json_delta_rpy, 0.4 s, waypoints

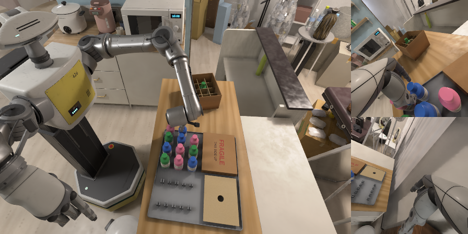R 474 -408 430, 0 0 -100, 98 -20 0, 71, tips 9 -10 133, 17 108 136, 6 47 81, -11 43 72. L 601 108 114, 0 0 -100, 14 -99 0, 23, tips 14 -23 134, 16 -78 136, 7 -47 80, -11 -44 71. Base. Camera 737 -447 900, -19 59 -78, 95 30 0

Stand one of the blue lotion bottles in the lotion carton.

{"right": {"position": {"x": 1.1, "y": 0.3, "z": -0.3}, "rotation": {"roll": 0.1, "pitch": 0.1, "yaw": 0.1}, "thumb": {"thumb_x": 0.0, "thumb_y": 0.3, "thumb_z": 0.1}, "index": {"index_x": 0.5, "index_y": 4.6, "index_z": -1.3}, "middle": {"middle_x": -0.3, "middle_y": 0.1, "middle_z": 0.8}, "ring": {"ring_x": 0.0, "ring_y": 0.0, "ring_z": -0.1}}, "left": {"position": {"x": 0.2, "y": -0.1, "z": -0.6}, "rotation": {"roll": 0.0, "pitch": -0.1, "yaw": -0.6}, "grip": 0.13, "thumb": {"thumb_x": 1.4, "thumb_y": -6.3, "thumb_z": 1.0}, "index": {"index_x": 0.1, "index_y": 8.6, "index_z": 0.1}, "middle": {"middle_x": -0.4, "middle_y": 0.5, "middle_z": -0.4}, "ring": {"ring_x": 0.0, "ring_y": 0.0, "ring_z": 0.1}}, "base": {"forward": 0.0, "left": -0.1, "turn_left": 0.0}}
